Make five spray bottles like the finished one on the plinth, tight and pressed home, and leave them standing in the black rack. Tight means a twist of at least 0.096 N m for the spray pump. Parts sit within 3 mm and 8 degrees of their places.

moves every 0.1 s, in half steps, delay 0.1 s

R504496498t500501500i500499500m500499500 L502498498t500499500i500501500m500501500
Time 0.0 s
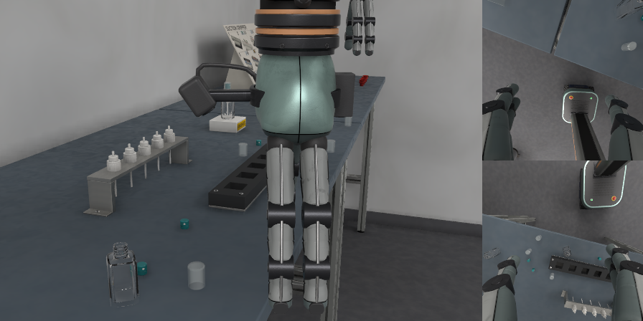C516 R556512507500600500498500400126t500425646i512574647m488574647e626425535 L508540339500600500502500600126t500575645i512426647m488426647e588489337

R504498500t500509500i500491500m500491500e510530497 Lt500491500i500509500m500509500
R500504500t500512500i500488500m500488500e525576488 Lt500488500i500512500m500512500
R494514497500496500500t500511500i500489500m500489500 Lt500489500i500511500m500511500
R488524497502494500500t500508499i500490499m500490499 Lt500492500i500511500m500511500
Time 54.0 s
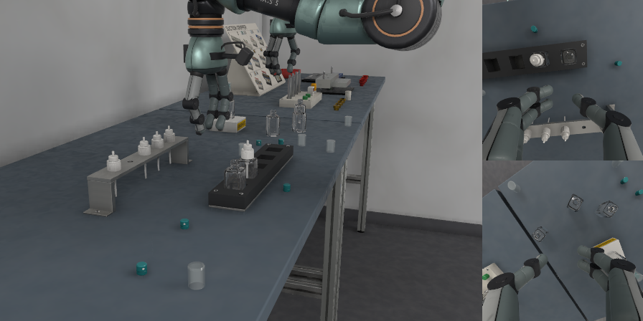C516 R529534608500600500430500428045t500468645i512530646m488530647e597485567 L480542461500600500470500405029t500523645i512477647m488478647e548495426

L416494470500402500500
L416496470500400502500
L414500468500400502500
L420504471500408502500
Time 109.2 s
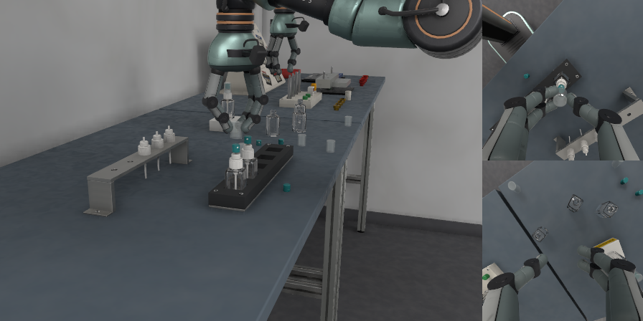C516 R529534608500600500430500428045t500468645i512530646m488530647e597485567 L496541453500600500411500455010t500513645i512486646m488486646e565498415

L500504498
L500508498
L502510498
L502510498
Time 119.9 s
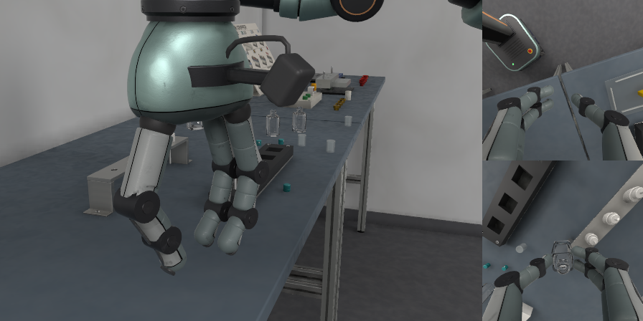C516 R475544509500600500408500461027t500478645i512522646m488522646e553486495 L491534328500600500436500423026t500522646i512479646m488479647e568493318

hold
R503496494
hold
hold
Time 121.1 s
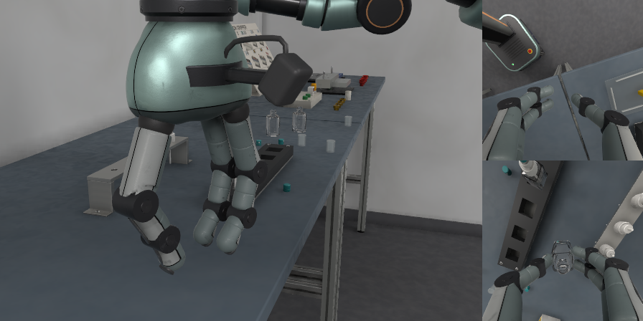C516 R488546499500600500401500489027t500478645i512522646m488522646e568493492 L490534328500600500436500423026t500522646i512479646m488479647e568493318

R582524435498554500500
R558526453498540500500
R533524473498522498500
R513514489500508498500
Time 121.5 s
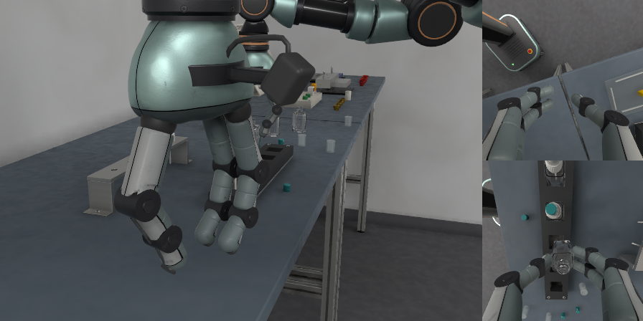C516 R505551485499600500404499528027t500478645i512522646m488522646e585497484 L491534328500600500436500423026t500522646i512479646m488479647e568493318

hold
R502498502500500500500
hold
R504498500
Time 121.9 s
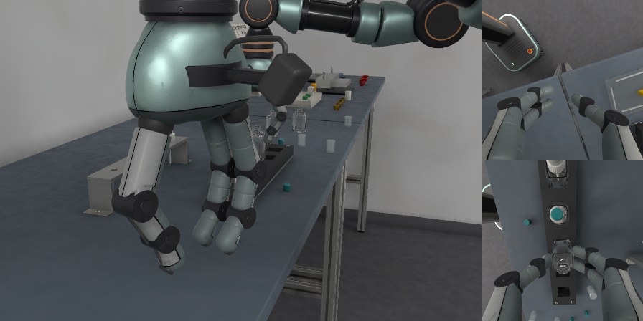C516 R506553484500600500405500531027t500478645i512522646m488522646e586498482 L490534328500600500436500423026t500522646i512479646m488479647e568493318

R504502498500494500500
R506506499500490500500
R504510500500492500500
R502510500
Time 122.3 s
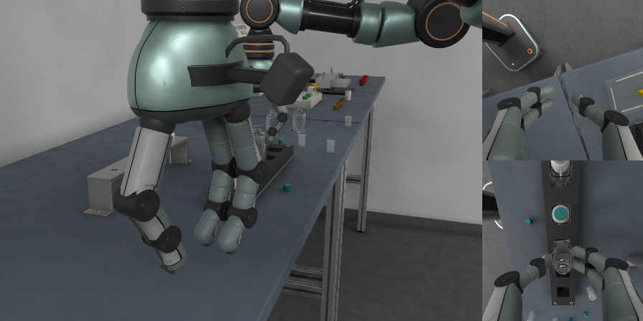C516 R507554484500600500404500528027t500478645i512522646m488522646e587498482 L491534328500600500436500423026t500522646i512479646m488479647e568493318

R502510500
R504510500
R502510500
R502508500
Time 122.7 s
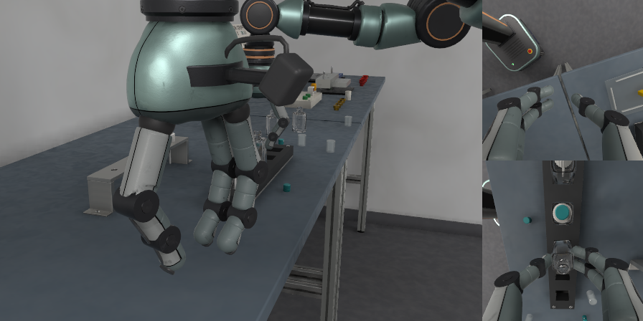C516 R507557484500600500404500527027t500478645i512522646m488522646e587498481 L491534328500600500436500423026t500522646i512479646m488479647e568493318

R502498500
hold
R502494500
hold
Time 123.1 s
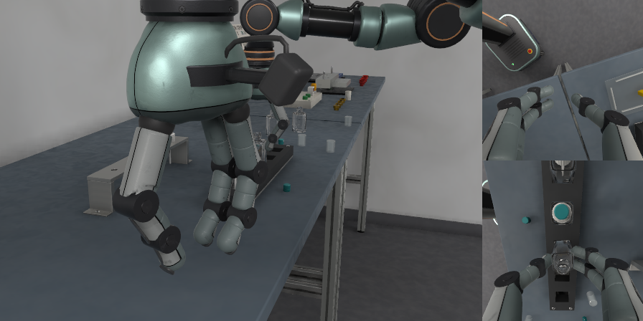C516 R507557484500600500404500527027t500478645i512522646m488522646e587498481 L490534328500600500436500423026t500522646i512479646m488479647e568493318

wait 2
R502498498
R502502498
R502508498
R502510498
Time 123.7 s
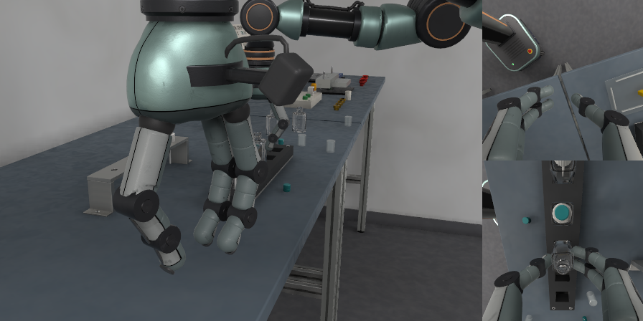C516 R507557484500600500404500527027t500478645i512522646m488522646e587498481 L491534328500600500436500423026t500522646i512479646m488479647e568493318

R502510498
R502510498
R502510498
R502510498
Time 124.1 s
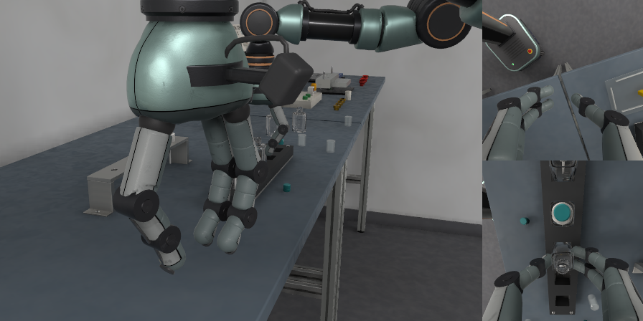C516 R507560484500600500404500527027t500478645i512522646m488522646e587498480 L491534328500600500436500423026t500522646i512479646m488479647e568493318

R502506498
hold
R502500498
hold
Rt500510497i500491498
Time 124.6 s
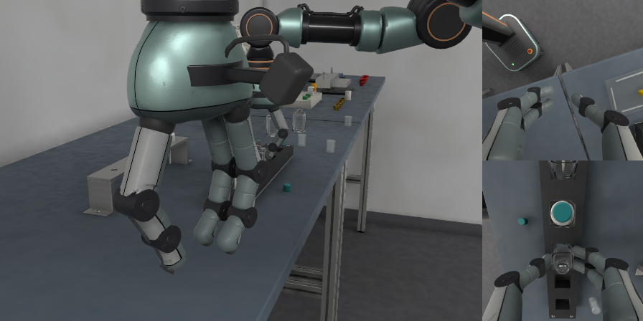C516 R507561484500600500404500527027t500478645i512522646m488522646e587498480 L491534328500600500436500423026t500522646i512479646m488479647e568493318

R502500498t500505499i500496499m500495499
R502502498t500499500i500501500m500501500
Rt500499500i500502500m500502500
R502500500t500498500i500503500m500503500
Rt500496500i500503500m500504500
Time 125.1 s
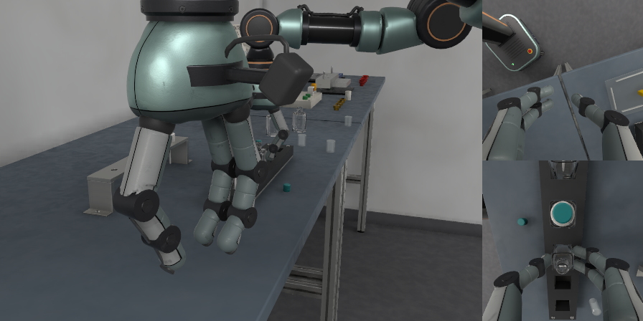C516 R507562483500600500404500527031t500476645i512524646m488523646e587498480 L491534328500600500436500423026t500522646i512479646m488479647e568493318

Rt500494500i500505500m500506500
Rt500494500i500505500
Rm500504500
hold
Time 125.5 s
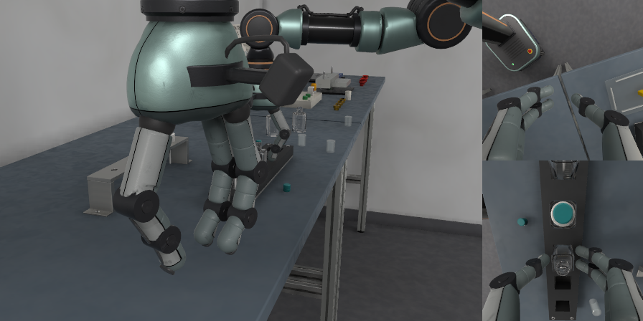C516 R507562483500600500404500527041t500471645i512528646m488528646e587498480 L491534328500600500436500423026t500522646i512479646m488479647e568493318

R502498502
hold
hold
hold
R502492500
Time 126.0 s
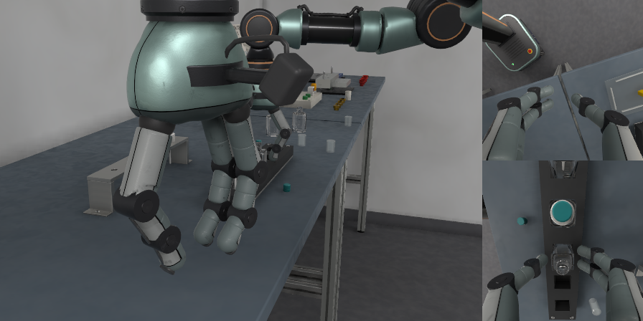C516 R507562484500600500404500527045t500469645i512530646m488530646e587498480 L491534328500600500436500423026t500522646i512479646m488479647e568493318

R502480500
R503464506500498502500
R504452518500496500500
R509456551500490500500
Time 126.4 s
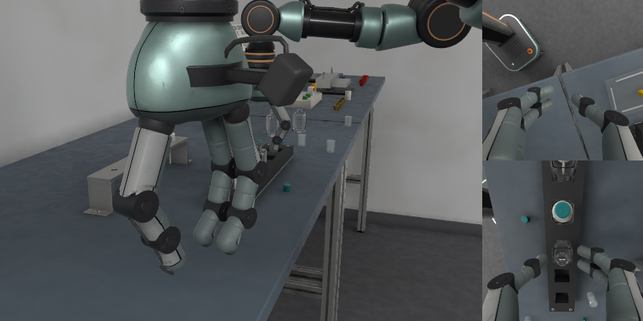C516 R507557485500600500403500526045t500469645i512530646m488530646e587498481 L490534328500600500436500423026t500522646i512479646m488479647e568493318

R512466587500484500500
R518476610500480500500
R520480618500478500500
R521484620500478500500
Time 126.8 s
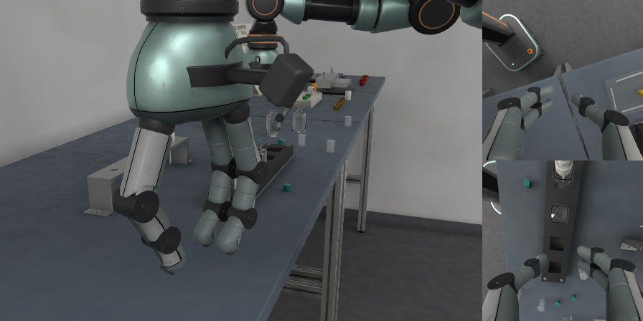C516 R510550503500600500401500514045t500469645i512530646m488530646e589492500 L491534328500600500436500423026t500522646i512479646m488479647e568493318

R519486620500478500500
R518490616500478500500
R518492616500478500500
R520494618500478500500
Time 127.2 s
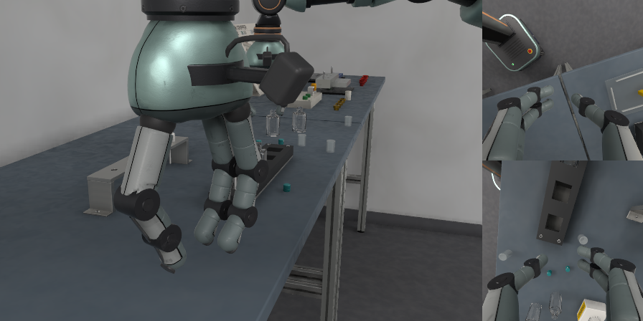C516 R513548529500600500400500497045t500469645i512530646m488530646e592476522 L491534328500600500436500423026t500522646i512479646m488479647e568493318

R521494620500478500500
R520496618500478500500
R520500618500480500500
R518506610502480500500
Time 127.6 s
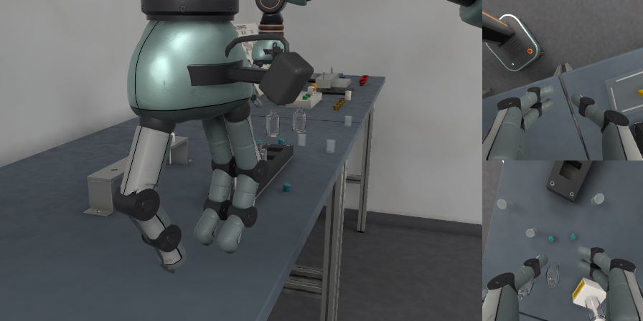C516 R517547555500600499402500481045t500469645i512530646m488530646e590464532 L491534328500600500436500423026t500522646i512479646m488479647e568493318

R515510600502482500500
R512514565502486500500
R509514537502492500500
R505510512502496500500
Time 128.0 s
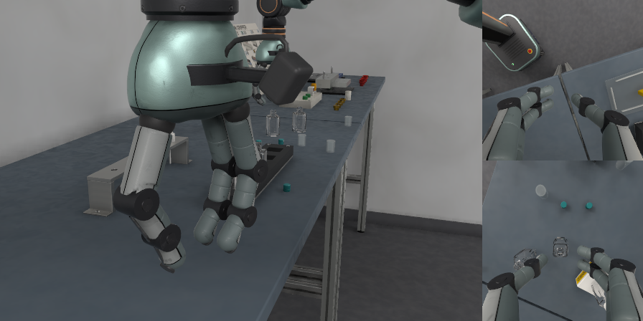C516 R520550573500600499404500470045t500469645i512530646m488530646e583464532 L490534328500600500436500423026t500522646i512479646m488479647e568493318

hold
hold
hold
hold
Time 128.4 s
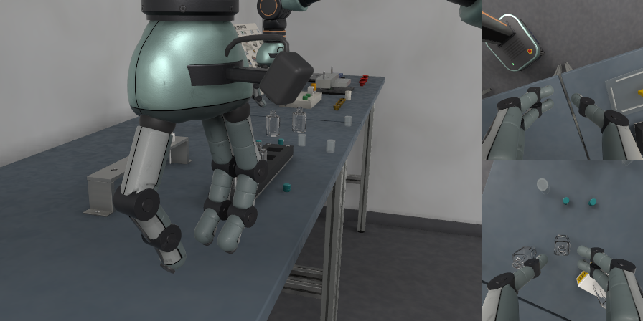C516 R520551574500600500405500469045t500469645i512530646m488530646e582465531 L491534328500600500436500423026t500522646i512479646m488479647e568493318

hold
hold
R502496496
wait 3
R502506498500508500500
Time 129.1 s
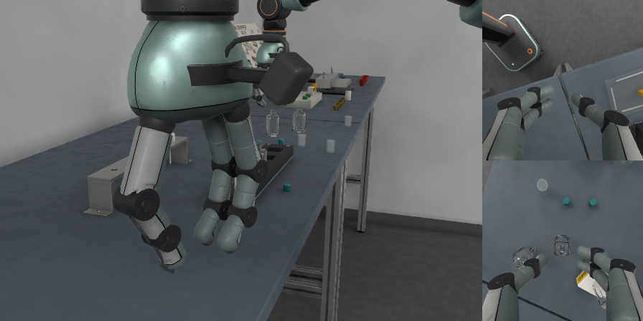C516 R520551574500600500405500469045t500469645i512530646m488530646e582465532 L491534328500600500436500423026t500522646i512479646m488479647e568493318

R504520496500514500500
R504538496500514500500
R504548496500510500500
R502540498
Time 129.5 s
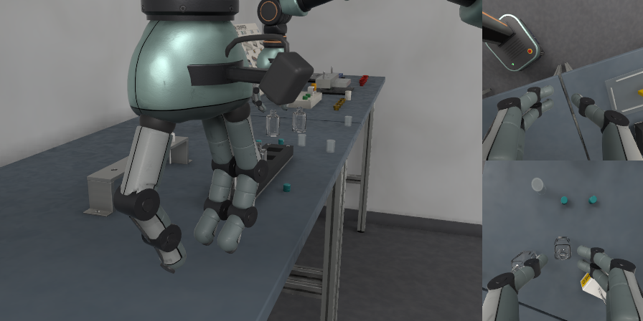C516 R520556574500600500403500477045t500469645i512530646m488530646e580468529 L491534328500600500436500423026t500522646i512479646m488479647e568493318

R502526498
R502512498
hold
hold
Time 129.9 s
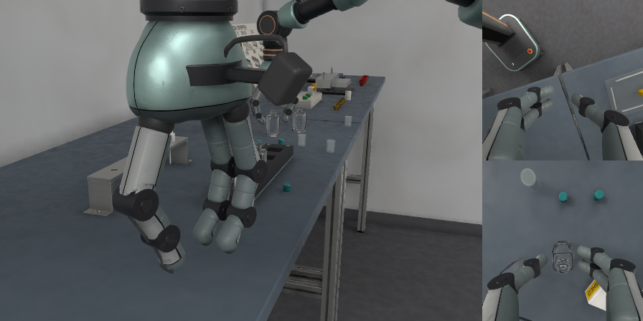C516 R520563573500600499402500479045t500469645i512530646m488530646e575471526 L490534328500600500436500423026t500522646i512479646m488479647e568493318

hold
Rt500503500i500496500m500496500
Rt500504500
Rt500504500i500495500m500495500
Rt500504500i500496500m500496500
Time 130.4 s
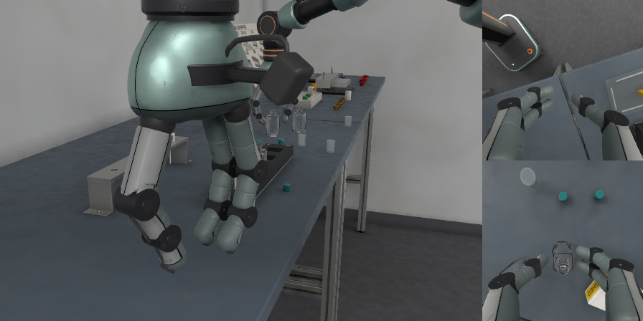C516 R520563574500600500402500478040t500471645i512528646m488528646e575471526 L491534328500600500436500423026t500522646i512479646m488479647e568493318

Rt500504500i500496500m500496500
Rt500504500i500496500m500496500
Rt500504500i500496500m500496500
Rt500501500i500496500m500496500
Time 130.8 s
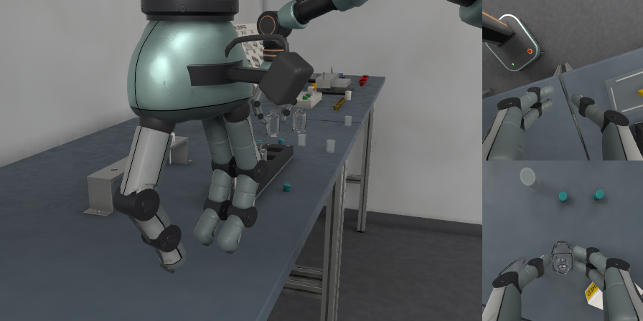C516 R520563574500600500402500478031t500476645i512523646m488523646e575471526 L491534328500600500436500423026t500522646i512479646m488479647e568493318

Rt500502500i500499500m500499500
Rt500507498i500495499m500496499
Rt500512496i500492497m500492497
Rt500513496i500491497m500491497
R502496498t500513496i500490497m500490497
R500488498
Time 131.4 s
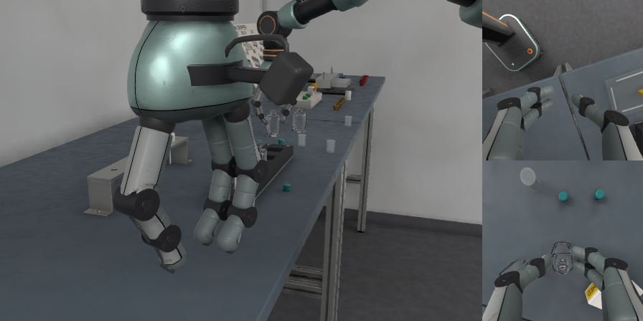C516 R520563574500600500402500478028t500477645i512522646m488522646e575471526 L491534328500600500436500423026t500522646i512479646m488479647e568493318

R501478494
R498468474500506500500
R497460447500512500500
R494462413500518502500
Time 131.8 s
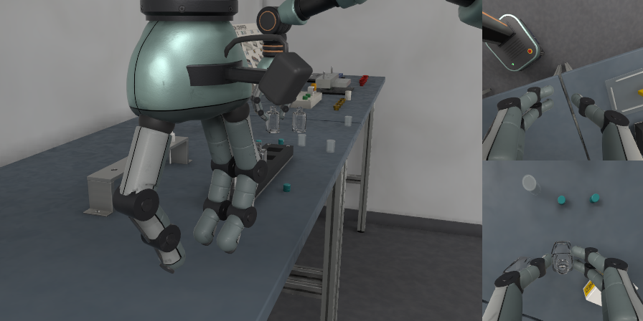C516 R520559571500600500402500480027t500477645i512522646m488522646e579470528 L490534328500600500436500423026t500522646i512479646m488479647e568493318

R492468387500522500500
R490476371498526500500
R486480370498526500500
R486484370498526500500
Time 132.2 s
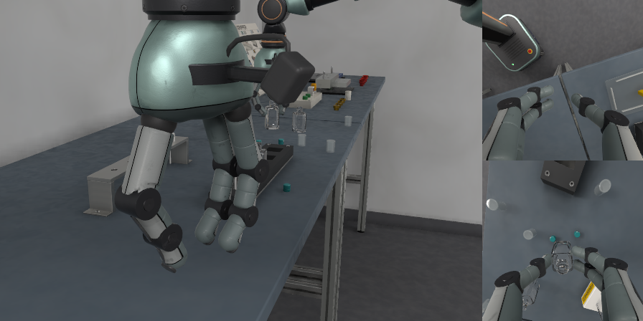C516 R518553550500600500400500495027t500477645i512522646m488522646e590468529 L491534328500600500436500423026t500522646i512479646m488479647e568493318

R486486370500528500500
R486490370500528502500
R487494374500526502500
R488498382498524500500
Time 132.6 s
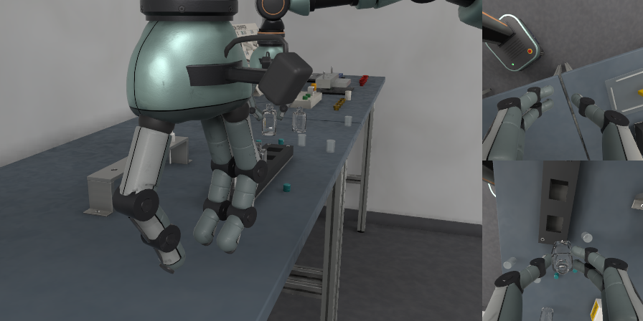C516 R515550522500600500401500515027t500477645i512522646m488522646e593478520 L490534328500600500436500423026t500522646i512479646m488479647e568493318

R489504395498522500500
R493510425500516500500
R496514455500510500500
R500510482
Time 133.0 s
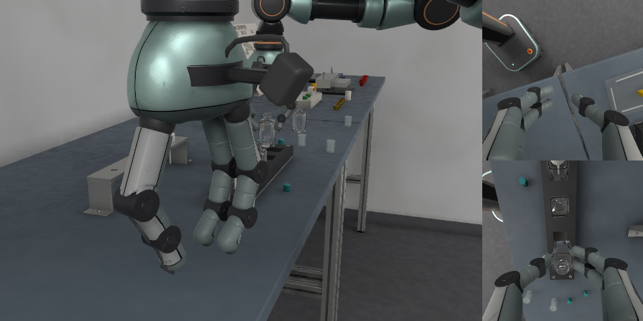C516 R512551501500600500405500530027t500477645i512522646m488522646e592490502 L491534328500600500436500423026t500522646i512479646m488479647e568493318

hold
hold
hold
hold
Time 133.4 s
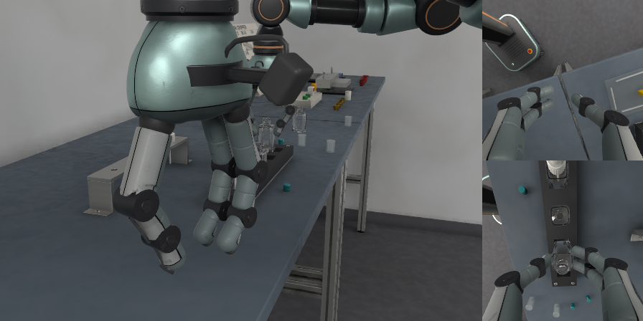C516 R512553499500600500405500532027t500477645i512522646m488522646e592492499 L491534328500600500436500423026t500522646i512479646m488479647e568493318

R502498498
R502500498500498500500
R502504500500494500500
R502508502
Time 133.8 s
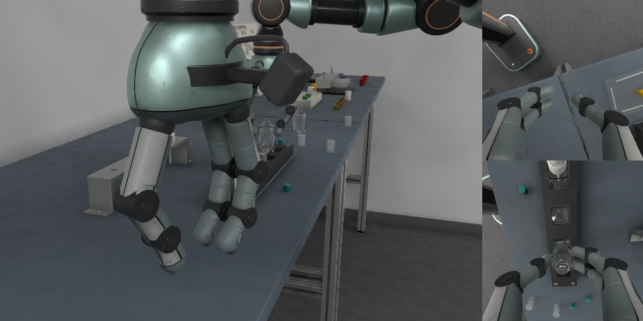C516 R512553498500600500405500531027t500477645i512522646m488522646e592492499 L491534328500600500436500423026t500522646i512479646m488479647e568493318

R502508500
R500508500
R500510500
R502510500
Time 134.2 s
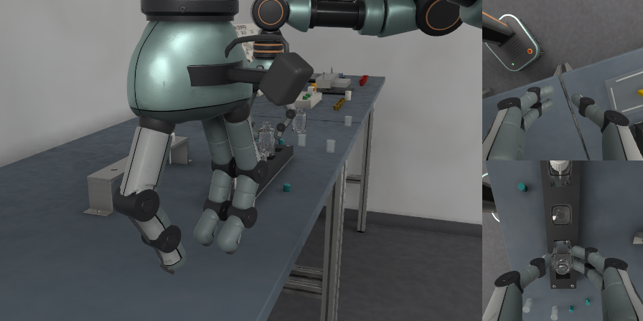C516 R512555499500600500404500529027t500477645i512522646m488522646e592492498 L491534328500600500436500423026t500522646i512479646m488479647e568493318

R504510498
R504510498500498500500
R502510500
R500510500
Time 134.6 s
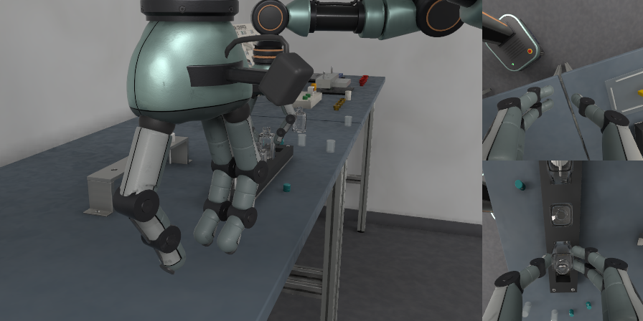C516 R512558499500600500404500528027t500477645i512522646m488522646e592493497 L491534328500600500436500423026t500522646i512479646m488479647e568493318

R500510500
R502508500
R502508500
R502508500
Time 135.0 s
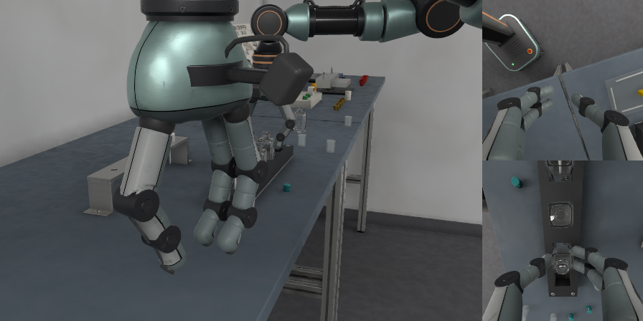C516 R512560499500600500404500529027t500477645i512522646m488522646e591493496 L491534328500600500436500423026t500522646i512479646m488479647e568493318

hold
hold
hold
R502500500t500507498i500494499m500495499
R502502500t500501500i500499500m500499500
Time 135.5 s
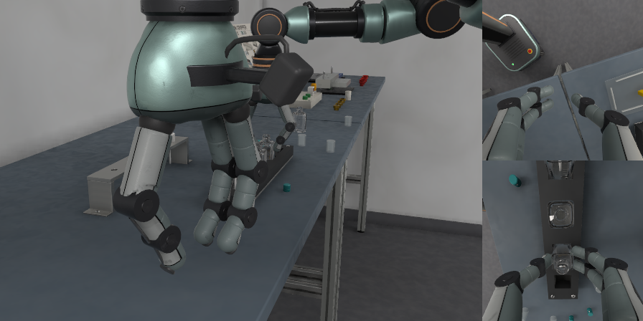C516 R512561499500600500404500529027t500477645i512522646m488522646e591493496 L491534328500600500436500423026t500522646i512479646m488479647e568493318

Rt500499500i500501500m500501500
Rt500497500i500503500m500503500
Rt500497500i500504500m500504500
Rt500493500i500507500m500507500
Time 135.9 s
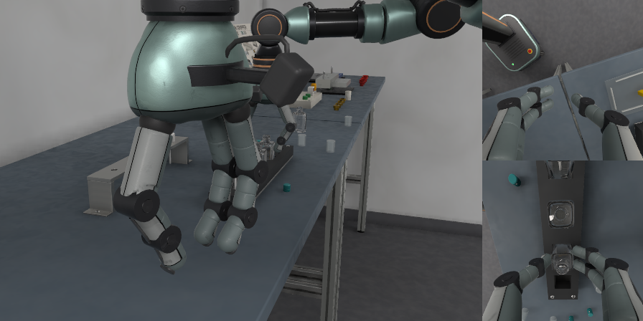C516 R512562499500600500404500529031t500475645i512523647m488523647e591493496 L491534328500600500436500423026t500522646i512479646m488479647e568493318

hold
hold
hold
R502490498
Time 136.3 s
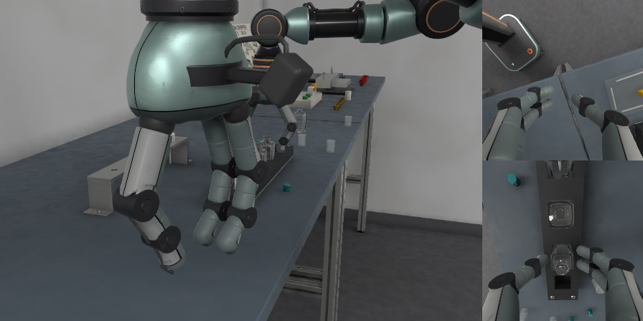C516 R512562499500600500404500529044t500469645i512530647m488530647e591493495 L491534328500600500436500423026t500522646i512479646m488479647e568493318

R502478500
R502460502
R505448510
R516454542500494500500
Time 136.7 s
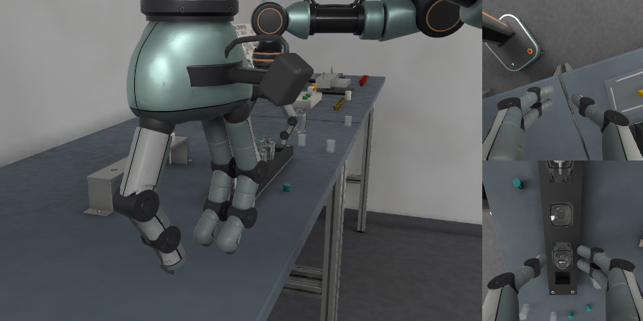C516 R512557499500600500404500528045t500468645i512530647m488530647e592493497 L491534328500600500436500423026t500522646i512479646m488479647e568493318

R527464579500486500500
R533474603500482500500
R536480614500480500500
R538486618498478500500
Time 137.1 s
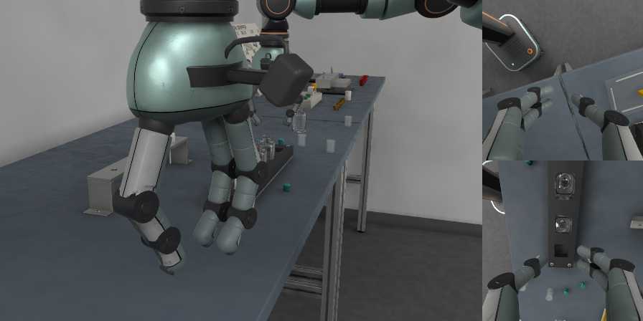C516 R516550513500600500402500520045t500468645i512530647m488530647e596481516 L491534328500600500436500423026t500522646i512479646m488479647e568493318

R538488614498478500500
R538488614500480500500
R538490616500480500500
R540494618500478500500
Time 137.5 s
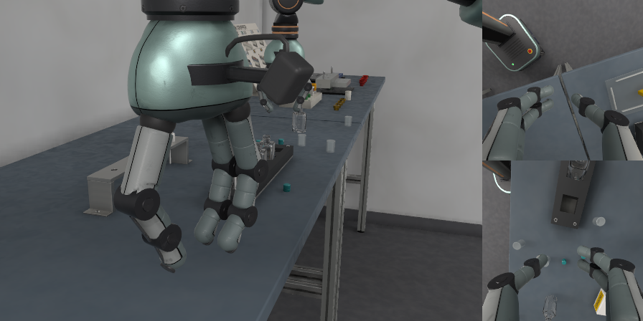C516 R524547538500600500400500505045t500468645i512530647m488530647e598459535 L491534328500600500436500423026t500522646i512479646m488479647e568493318

R540496618500478500500
R540500618502478500500
R538502618502480500500
R535506608502482500500
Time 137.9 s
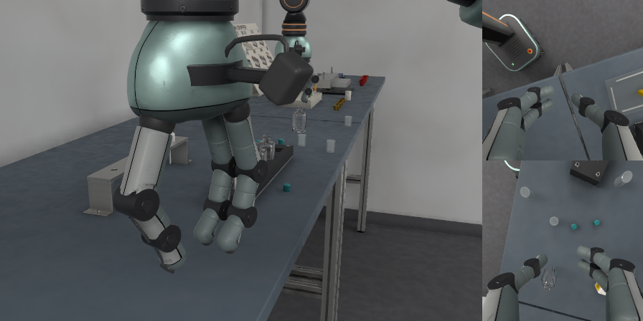C516 R532547564500600500401500489045t500468645i512530647m488530647e596447541 L491534328500600500436500423026t500522646i512479646m488479647e568493318

R534510595500482500500
R525516562500486500500
R513516533502492500500
R507510513
